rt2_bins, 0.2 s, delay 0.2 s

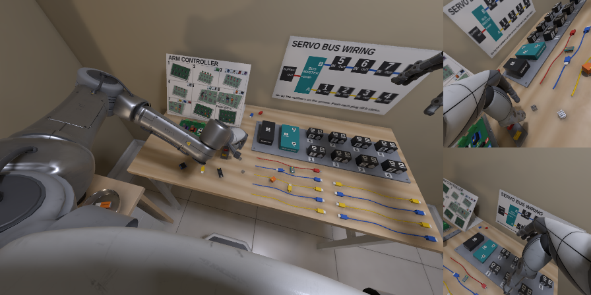R 584 -367 389, -5 29 -95, 99 17 0, 104, tips 9 -10 133, 25 112 135, 6 113 135, -11 113 131. L 530 49 61, 3 -1 -100, -89 46 -3, 11, tips 15 -31 135, 16 -70 135, 7 -47 80, -11 -43 71. Base. Head 14 54. Camera 126 16 642, 56 15 -82, 25 -97 0

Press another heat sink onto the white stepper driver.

0 128 128 128 128 128 128 0 128 128 128 128 128 128 128 128 128 128 128 128 128 128 128 128 128 128 227 128 128 128 128 128 128 128 128 128 128 128 128 128 128 128 128 128
